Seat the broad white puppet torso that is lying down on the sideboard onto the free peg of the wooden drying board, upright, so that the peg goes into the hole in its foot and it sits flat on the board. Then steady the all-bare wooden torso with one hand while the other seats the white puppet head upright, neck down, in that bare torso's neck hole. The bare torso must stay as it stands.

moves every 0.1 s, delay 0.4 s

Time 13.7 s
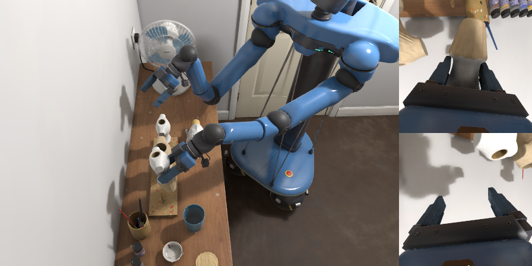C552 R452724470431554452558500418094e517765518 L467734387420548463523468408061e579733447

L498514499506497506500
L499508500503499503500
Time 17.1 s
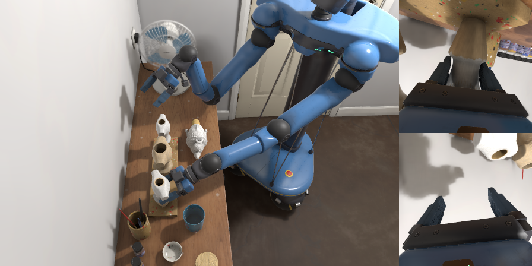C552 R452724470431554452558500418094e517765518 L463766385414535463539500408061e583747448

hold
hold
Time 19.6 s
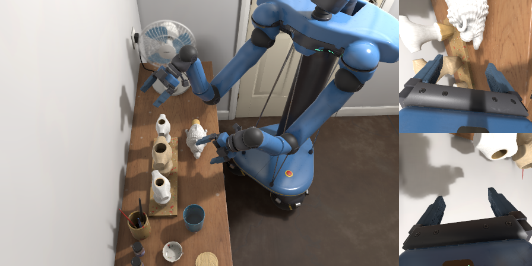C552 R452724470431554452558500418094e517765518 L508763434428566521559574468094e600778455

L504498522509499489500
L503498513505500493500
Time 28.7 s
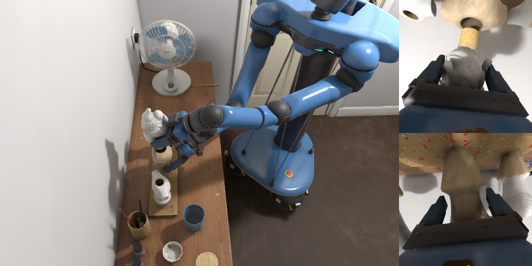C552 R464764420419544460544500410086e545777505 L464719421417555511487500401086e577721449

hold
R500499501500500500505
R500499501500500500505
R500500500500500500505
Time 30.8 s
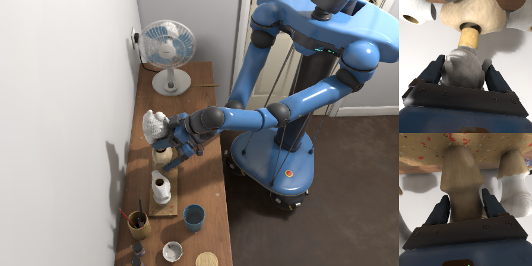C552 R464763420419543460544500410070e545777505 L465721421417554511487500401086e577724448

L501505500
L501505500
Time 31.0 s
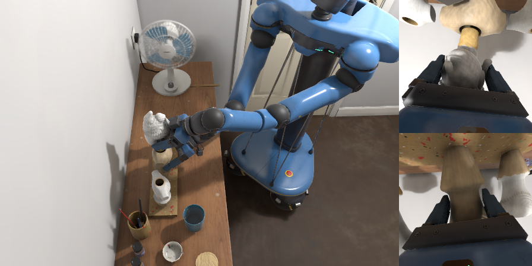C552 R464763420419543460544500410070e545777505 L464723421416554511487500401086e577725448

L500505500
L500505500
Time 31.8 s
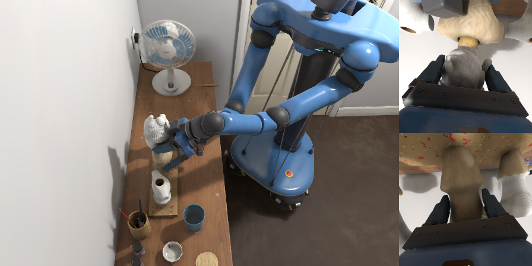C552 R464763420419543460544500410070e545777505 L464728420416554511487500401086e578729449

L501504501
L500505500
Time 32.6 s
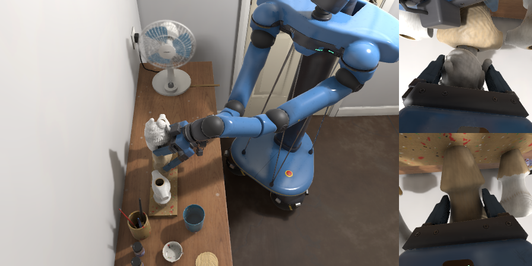C552 R464763420419543460544500410070e545777505 L465731421416553511487500401086e578733449

hold
hold
hold
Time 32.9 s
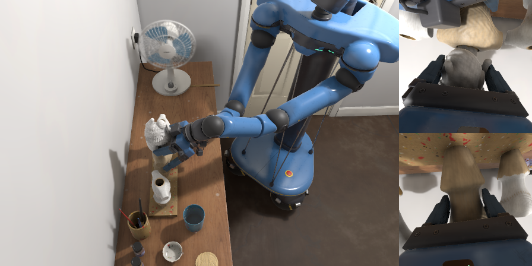C552 R464763420419543460544500410070e545777505 L465731421416553511487500401086e578733449

hold
hold
hold
L500500500500500500514
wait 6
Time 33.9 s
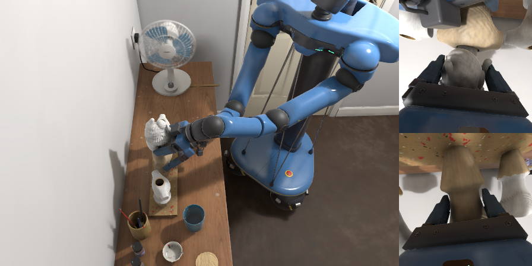C552 R464763420419543460544500410070e545777505 L465731421416553511487500401086e578733449

L505497499
R501501501500500499525 L512494498500500499500
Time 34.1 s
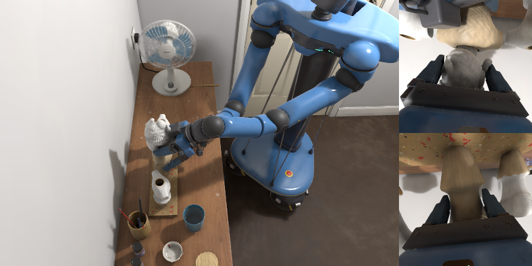C552 R464763420419543460544500410070e545777505 L465732421416553511487500401094e578733449

L522487496
L531479495
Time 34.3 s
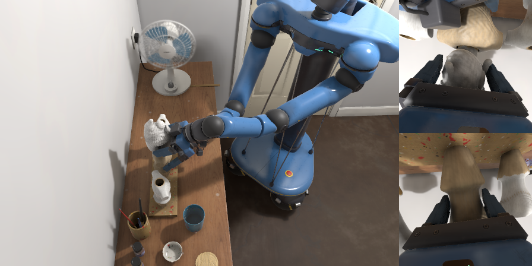C552 R464763420419543460544500410070e545777505 L465732421416553511487500401094e578733449

R500500500 L538476495
L541474495
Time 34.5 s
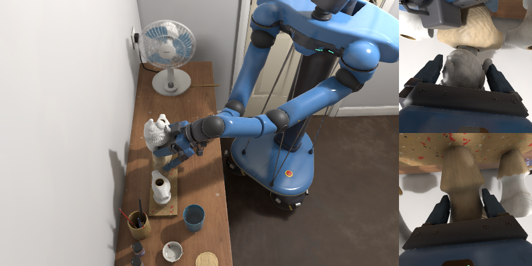C552 R464763420419543460544500410070e545777505 L465731421416553511487500401094e578734449

L539475495
L533478496
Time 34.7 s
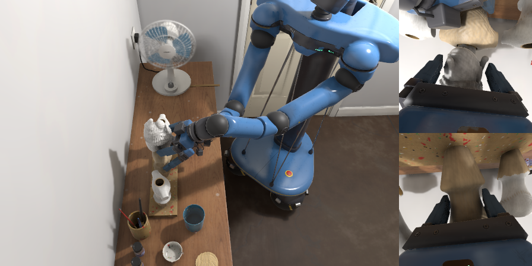C552 R464763420419543460544500410070e545777505 L468730420416554511487500401094e580737448

R506496503 L526483497
R514491507 L519487498
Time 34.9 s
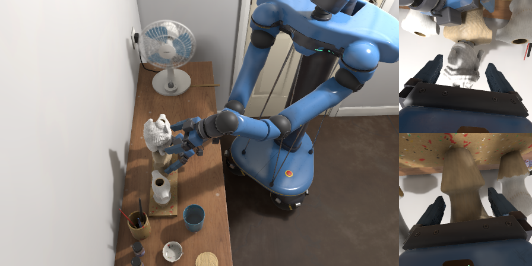C552 R464764420419544460544500410094e545777505 L478723419416554511487500401094e582740446

R524486511 L511492499
R533482516
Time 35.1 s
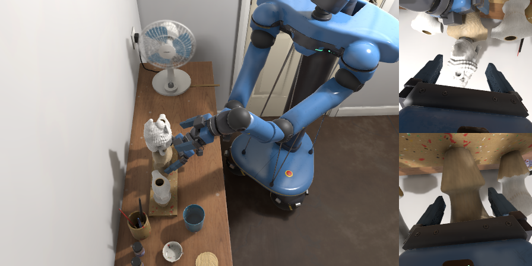C552 R464764420419544460544500410094e545777505 L487718417416553511487500401094e584742443

R537480519 L501499500
R538479519
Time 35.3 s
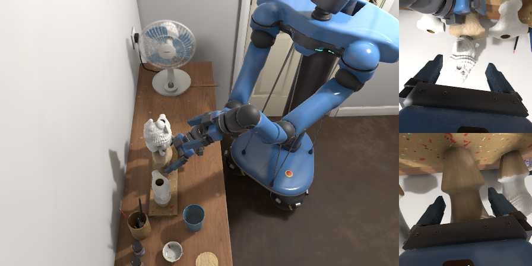C552 R465763421419544460544500410094e545777505 L493714417416554511487500401094e585742441

R535481517
R531484515
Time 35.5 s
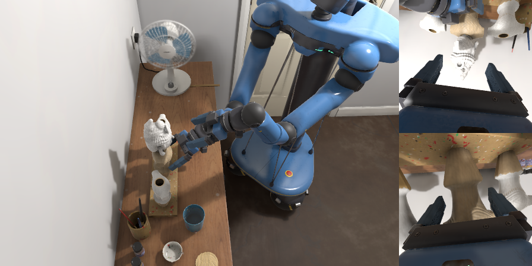C552 R470760423420544460545500410094e547779506 L496712416416554511487500401094e586742440

R524487512
R517490508
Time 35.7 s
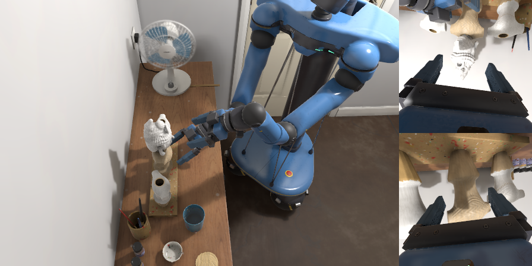C552 R478756427420544460545500410094e551782506 L496712416416554511487500401094e586742440

R510494505
hold
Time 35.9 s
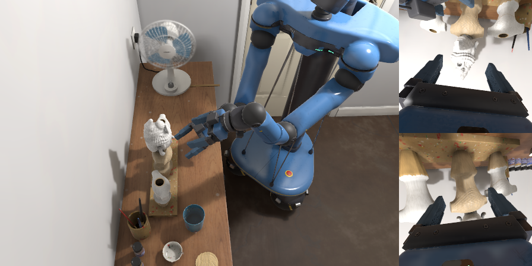C552 R486751431420544460545499411094e554783507 L496712416416554511487500401094e586742440

hold
hold
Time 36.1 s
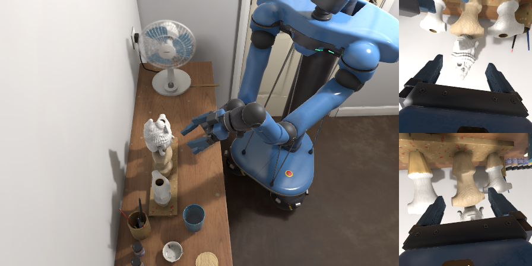C552 R491749433420544460545500411094e557784506 L496712416416554511487500401094e586742440

hold
hold
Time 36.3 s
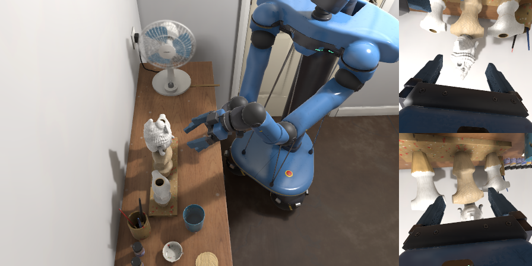C552 R494747435420544460544500410094e558784506 L496712416416554511487500401094e586742440

hold
hold
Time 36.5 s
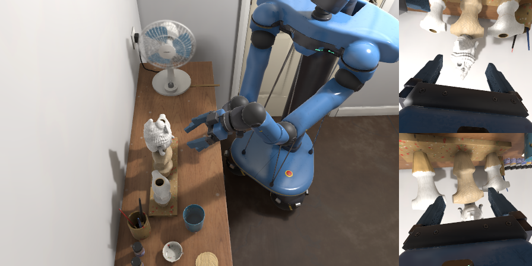C552 R494747435420544460544500410094e558784506 L496712416416554511487500401094e586742440

hold
hold
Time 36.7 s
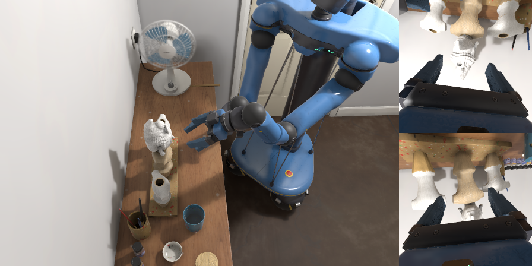C552 R494747435419544460544500410094e558784506 L496712416416554511487500401094e586742440

hold
hold
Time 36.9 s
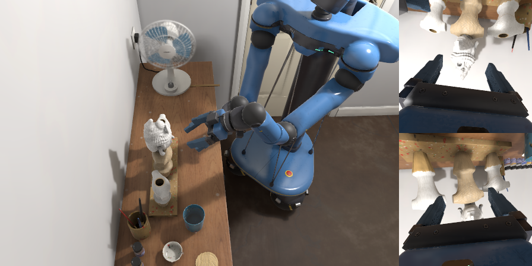C552 R494747435419544460544500410094e558784506 L496712416416554511487500401094e586742440

hold
hold
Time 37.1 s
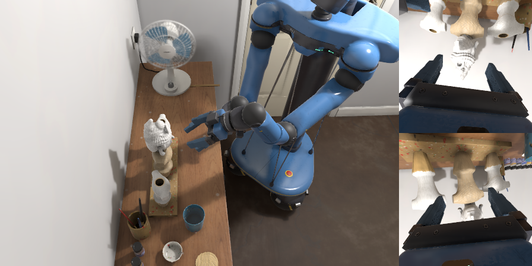C552 R494747435419544460544500410094e558784506 L496712416416554511487500401094e586742440

done
